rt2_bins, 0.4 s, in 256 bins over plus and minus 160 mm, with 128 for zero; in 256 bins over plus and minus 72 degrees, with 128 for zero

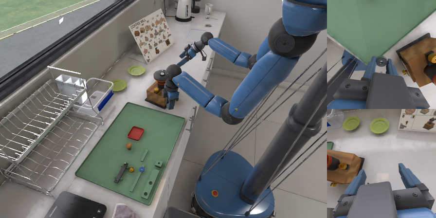R 621 -206 1002, 61 24 -75, 36 -93 0, 94. L 483 156 962, 7 -3 -100, 75 -66 7, 31. Base. Camera 91 845 1737, 37 -59 -71, -84 -54 1

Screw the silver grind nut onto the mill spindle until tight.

0 128 128 128 128 128 128 0 149 122 147 125 126 154 255 128 128 128
